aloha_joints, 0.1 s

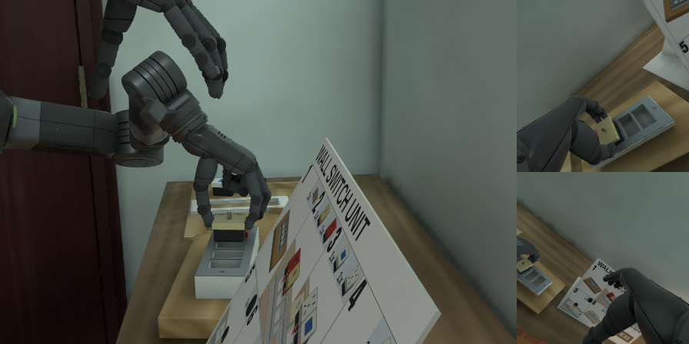R joints 134 45 -76 111 -87 102 -114, 435 -164 333, 0 0 -100, 100 0 0, 96, tips 15 -12 123, 21 106 124, 4 106 125, -13 107 122, -28 104 102. L joints 80 31 -58 117 49 -102 62, 502 83 105, -1 -2 -100, -99 11 1, 42, tips 15 -17 124, 24 -74 126, 6 -74 125, -10 -42 56, -22 -42 51. Torso joints 180. Base. Camera 507 -849 422, 4 97 -26, 100 -5 -3
[1.404, 0.539, -1.005, 2.045, 0.859, -1.774, 1.083, 0.44, 0.015, -0.017, 0.124, 0.024, -0.074, 0.126, 0.006, -0.074, 0.125, -0.010, -0.042, 0.056, -0.022, -0.042, 0.051, 2.340, 0.782, -1.322, 1.935, -1.521, 1.787, -1.988, 1.00, 0.015, -0.012, 0.123, 0.021, 0.106, 0.124, 0.004, 0.106, 0.125, -0.013, 0.107, 0.122, -0.028, 0.104, 0.102, 0.180, 0.000, 0.000, 0.000]

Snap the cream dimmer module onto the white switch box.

[1.384, 0.543, -1.020, 2.051, 0.835, -1.761, 1.085, 0.29, 0.016, -0.032, 0.122, 0.023, -0.067, 0.125, 0.006, -0.067, 0.123, -0.010, -0.042, 0.057, -0.021, -0.042, 0.051, 2.340, 0.782, -1.322, 1.935, -1.521, 1.787, -1.988, 1.00, 0.015, -0.012, 0.123, 0.021, 0.106, 0.124, 0.004, 0.106, 0.125, -0.013, 0.107, 0.122, -0.028, 0.104, 0.102, 0.180, 0.000, 0.000, 0.000]
